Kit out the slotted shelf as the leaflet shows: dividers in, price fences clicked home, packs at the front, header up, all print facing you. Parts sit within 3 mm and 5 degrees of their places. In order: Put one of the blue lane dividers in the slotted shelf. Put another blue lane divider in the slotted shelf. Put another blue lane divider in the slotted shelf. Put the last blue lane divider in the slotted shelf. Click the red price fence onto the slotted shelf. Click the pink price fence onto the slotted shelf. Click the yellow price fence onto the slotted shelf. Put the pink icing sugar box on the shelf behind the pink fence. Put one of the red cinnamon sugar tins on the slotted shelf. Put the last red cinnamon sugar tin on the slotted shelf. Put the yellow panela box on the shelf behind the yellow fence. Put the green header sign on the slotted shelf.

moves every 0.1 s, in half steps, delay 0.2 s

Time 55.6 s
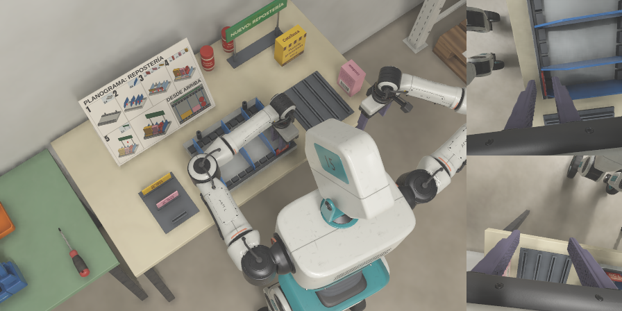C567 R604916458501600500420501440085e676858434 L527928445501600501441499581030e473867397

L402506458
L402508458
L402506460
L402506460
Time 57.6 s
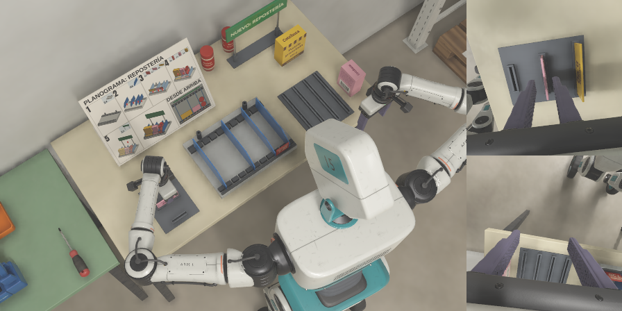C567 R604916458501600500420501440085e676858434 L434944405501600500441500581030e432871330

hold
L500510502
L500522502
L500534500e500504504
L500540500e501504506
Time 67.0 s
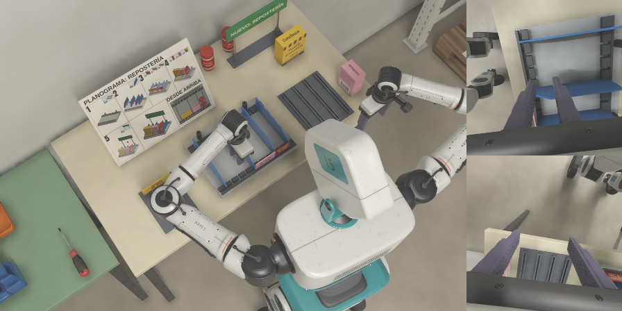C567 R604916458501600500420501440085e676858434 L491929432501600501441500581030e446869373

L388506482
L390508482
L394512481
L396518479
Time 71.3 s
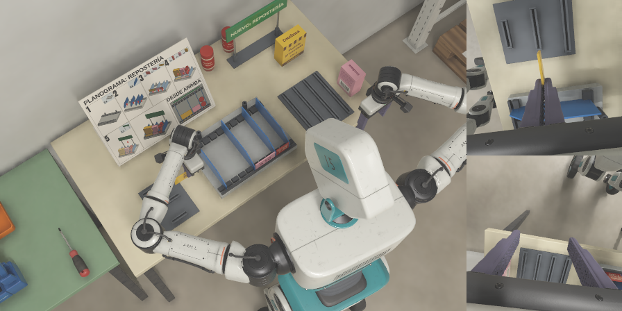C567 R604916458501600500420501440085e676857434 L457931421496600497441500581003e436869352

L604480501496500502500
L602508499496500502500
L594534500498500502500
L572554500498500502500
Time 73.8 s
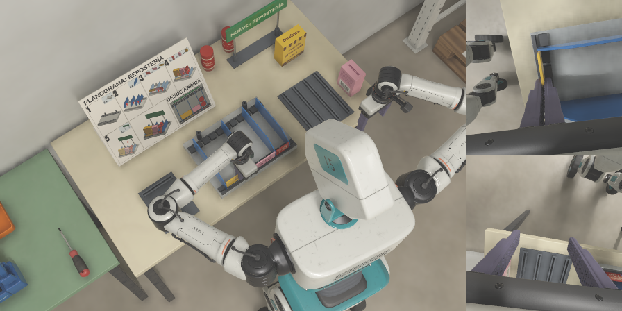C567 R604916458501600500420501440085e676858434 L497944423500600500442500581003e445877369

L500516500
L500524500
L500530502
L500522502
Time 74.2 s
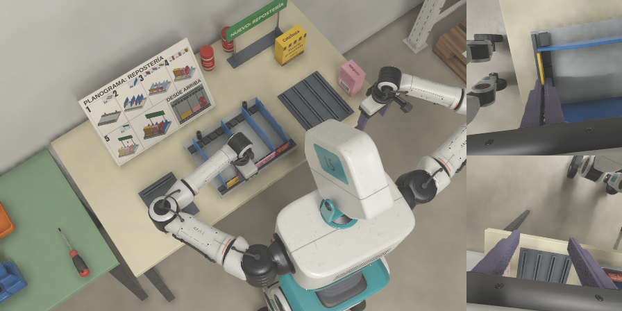C567 R604916458501600500420501440085e676858434 L497948423500600500441500581003e445878369

hold
hold
hold
hold
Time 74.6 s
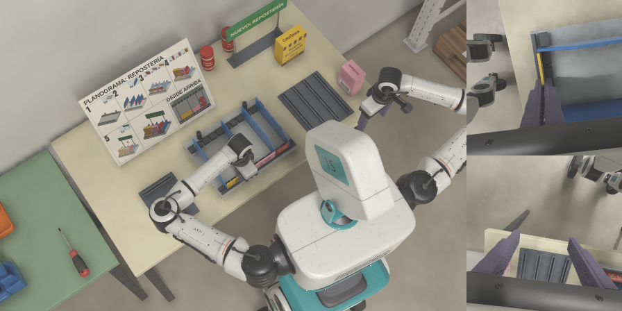C567 R604916458501600501420501440085e676858434 L497949423500600500441500581003e445879369

L500510502
L500500500
L502498500
hold
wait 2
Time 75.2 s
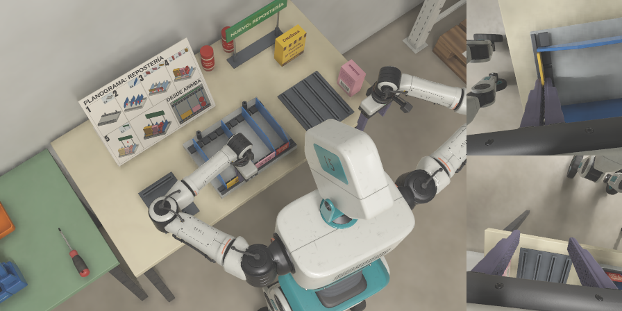C567 R604916459501600500420501440085e676858434 L497949423500600500441500581003e445879369

L502502502
L502504502500500500521
L502506502
hold
hold
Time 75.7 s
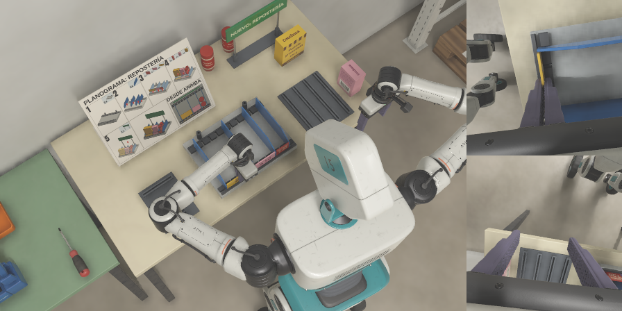C567 R604915458501600500420501440085e676858434 L497949423500600500441500581003e445879369

R500500502 L498498498
R499502512 L498488498
R496504528 L498476500
R493508555 L498460500500502500500
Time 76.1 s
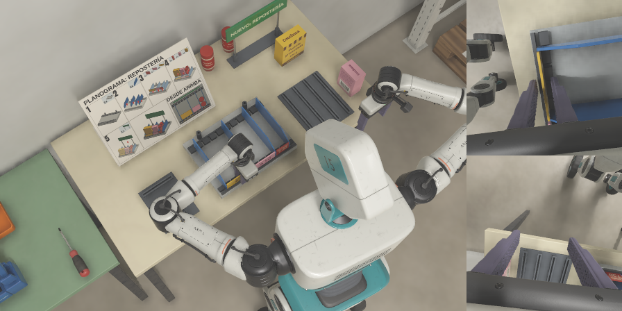C567 R604916459501600500420501440085e676858434 L497949423500600500441500581024e445879369

R491512577 L496448496500508500540
R488518593 L478444482498522500540
R487520602e455492538 L459442467498538500540
R489518603 L443438449500550500540
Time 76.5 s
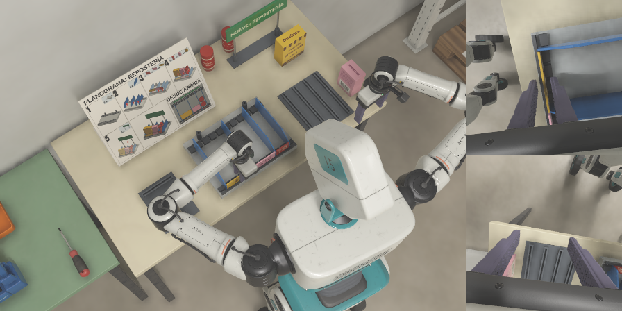C567 R603917470501600500420501440085e671858438 L497941422500600501443500582024e444875369

R489514605 L432434434500556500540
R489518603 L425434428498560500522
R489522601 L421436429498562500500
R488522595 L417446427498562500500
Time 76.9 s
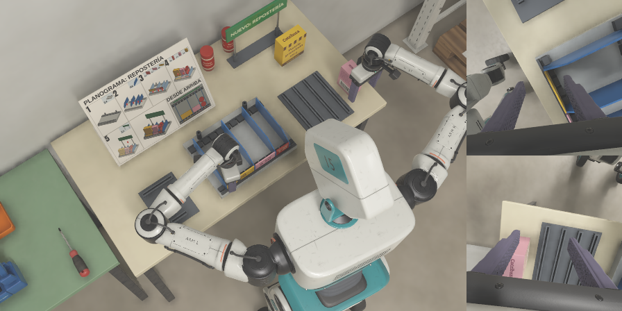C567 R600921492501600499420500440085e661857446 L485927412500600501475499597077e437868355

R489520585 L417458427498562500500
R491514563 L426478432498556500500
R496508541 L435494443498546500500
R498502520 L454504460496532500500
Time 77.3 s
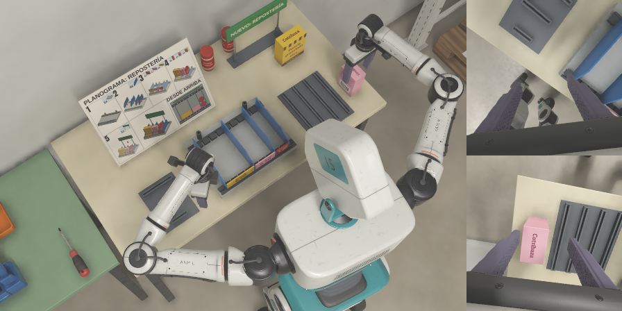C567 R598926512501600499420500440085e646859454 L468915397501600501521499598080e432864332

L472508476498518502500
R500500502 L487506489498508502500
hold
hold
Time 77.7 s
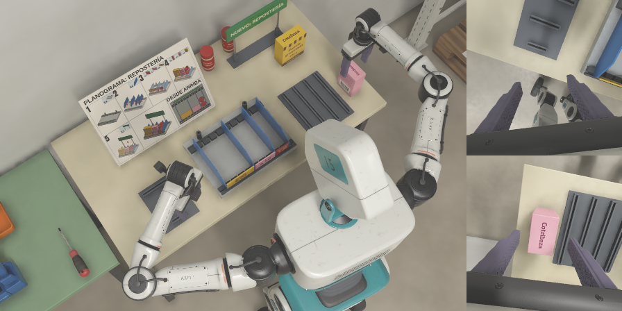C567 R597927517501600500420501440085e641859456 L457915388501600500545500589080e433864318

L500500500500500500500
hold
R500502500
R502512500
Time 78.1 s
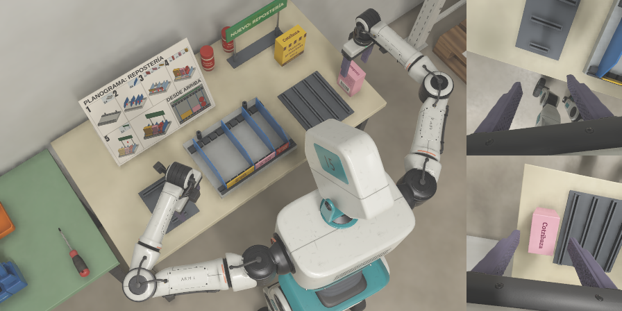C567 R597927517501600500420501440085e641859456 L457916387500600499546501589080e433864318

R502528500
R504544500500502500500
R504554498
R502548498
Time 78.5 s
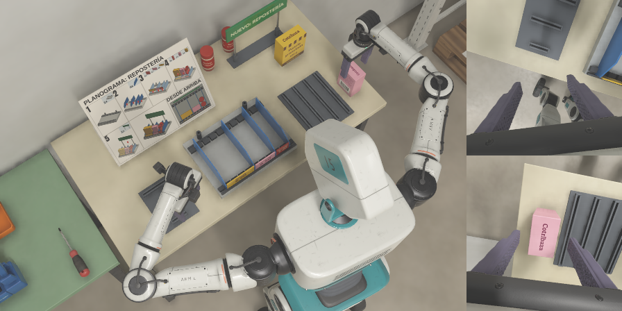C567 R598930517501600500420501440085e641860456 L457916387501600499546500589080e433864317

R500534500500500500460
R500516502500500500460
R500506500500500500460
hold
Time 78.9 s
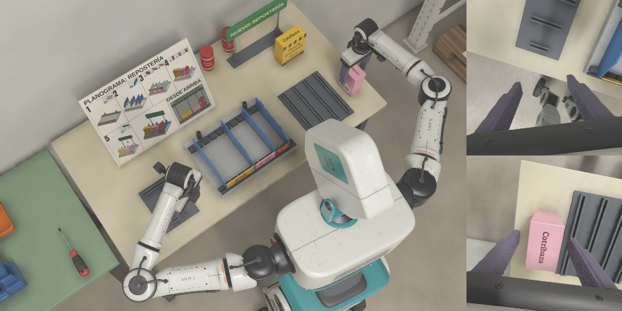C567 R598939517501600500419501441085e641864456 L457916387501600499546500589080e433864318

hold
R500498500500500500476
hold
hold
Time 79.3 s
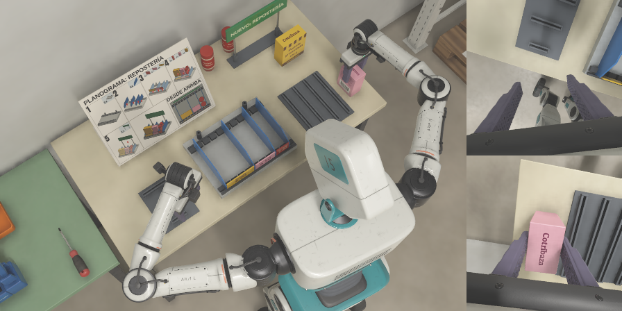C567 R598940517501600500419501441050e641865456 L457916387501600499546500589080e433864318

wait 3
R500486500
R498472498500504500500
R481452486500518502500e506474497
R459438467500534500500e500466500
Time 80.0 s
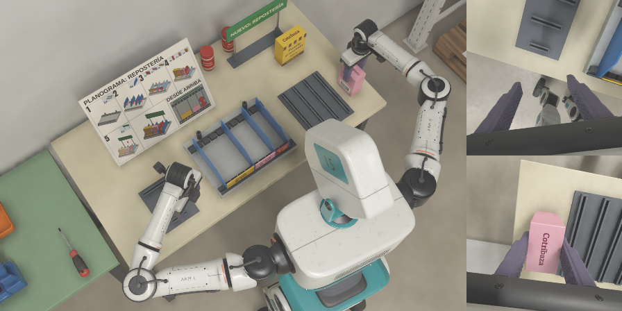C567 R598939517501600500420501441049e641864456 L457916387501600499546500589080e433864318

R433436450500542500500e492468503
R414444435500546500500e488474501
R407452428500548500500e478474504
R407456426498548500500
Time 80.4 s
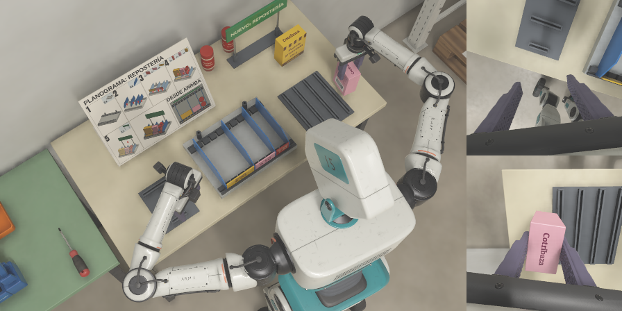C567 R590928511501600500409501459049e642858455 L457916387501600499546500589080e433864318

R405456428498546500500
R403456428498546500500
R403458424500546502500
R403460422500546502500
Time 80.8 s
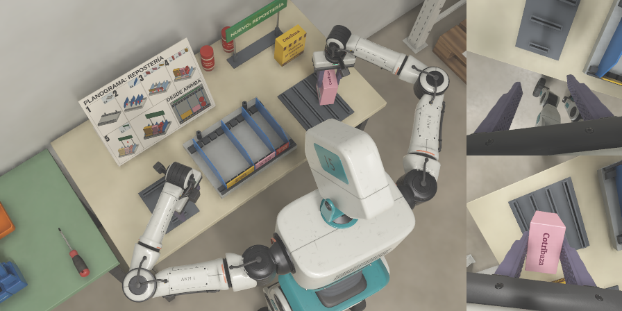C567 R569918496501600500400501494049e635853457 L457916387500600499546501589080e433864318

R401458422500546500500
R401460424498548500500
R403466422498548500500
R405476420500548502500e418468485
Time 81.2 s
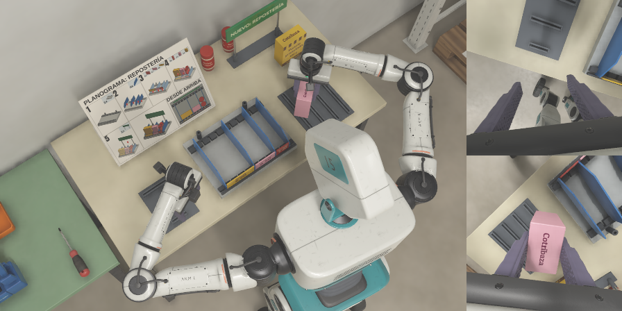C567 R548909479501600500404501528049e621848458 L457916387500600499546501589080e433864318

R405494420500550502500e414476481
R407512424500550500500
R416528435500544500500
R431536448500536502500
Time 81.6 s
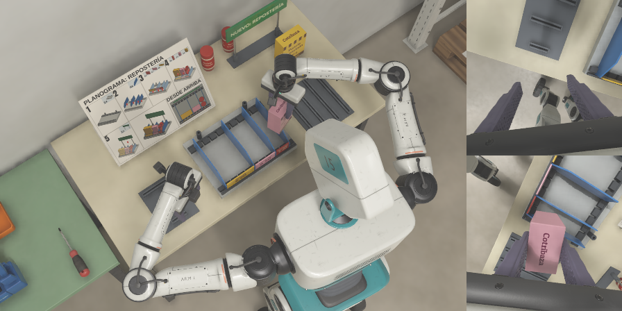C567 R528904462501600500421501561049e603842455 L457916387500600499546501589080e433864318

R455528466500524502500
R472516480500514502500
R487506491
R496502498500502500500
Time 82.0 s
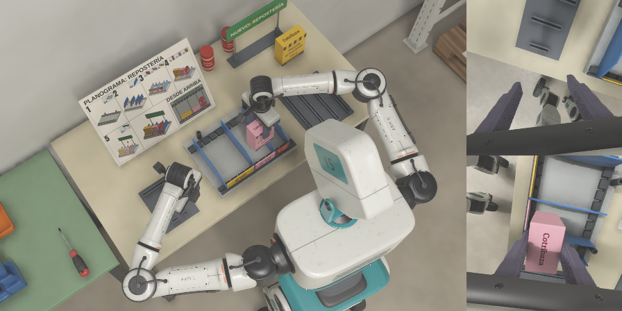C567 R513911451501600499440501580049e588844450 L457916387500600499546501589080e433864318

hold
R502498500
R502498500
R500504500
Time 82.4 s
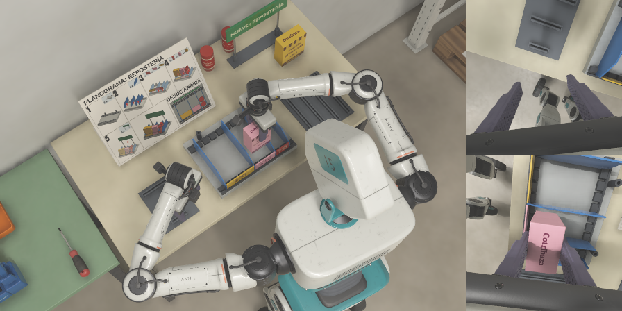C567 R511912450500600499442501582049e587844450 L457916387501600499546500589080e433864318

R500514502498502500500
R500540500
R500560500
R502564498
